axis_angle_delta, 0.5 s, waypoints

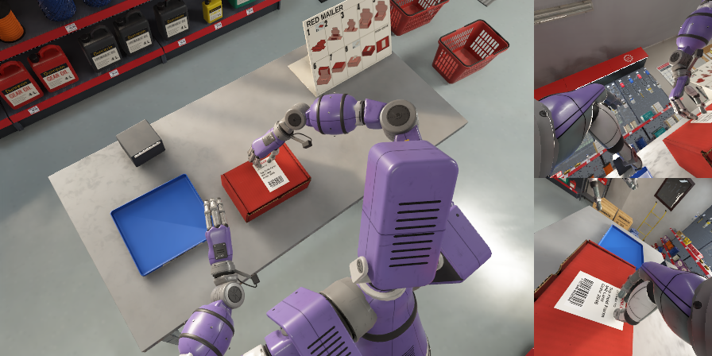R 552 -67 98, 1 0 -100, 22 98 0, 21, tips 15 29 124, 21 65 125, 4 64 125, -12 65 122. L 436 177 192, 78 -33 -53, -48 20 -85, 96, tips 15 12 123, 21 -105 124, 4 -107 125, -12 -107 121. Base. Camera 89 331 1235, 32 -29 -90, -58 -81 6

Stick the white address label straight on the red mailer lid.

right position: -1.2 0.0 -0.7; rotation: -0.59 0.81 0.06 0.4; gripper: 2.2; thumb: 0.0 0.1 0.1; index: 0.0 0.0 0.0; middle: -0.1 0.2 0.1
left position: 0.1 0.0 0.0; thumb: 0.0 -0.1 0.0; index: 0.0 -0.1 0.0; middle: 0.0 0.0 0.0; ring: 0.0 0.0 0.0
base: 0.0 0.0 0.0
